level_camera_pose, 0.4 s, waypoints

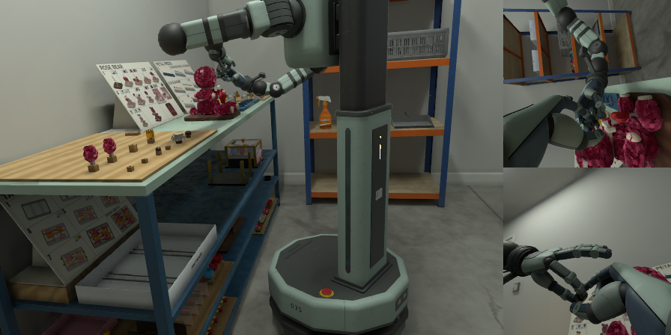R -126 61 1576, -57 3 -82, -61 -68 40, 12, tips 13 22 105, 13 56 105, 5 37 62, -8 34 55. L -135 53 1566, -42 71 57, -67 18 -72, 51, tips 17 -27 105, 18 -56 106, 4 -127 87, -15 -120 83. Base. Camera 1026, -2 28 96, 100 7 0
R468515644443503418439432540012t500500500i500500500m500500500r500500500 L466513641458571557433518428051t500500500i500500500m500500500r500500500 B500500500

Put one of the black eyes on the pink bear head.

R468515644443503418439432540000t500509500i500492501 L466513642458571557433518428048t500498499i500502500r500501501
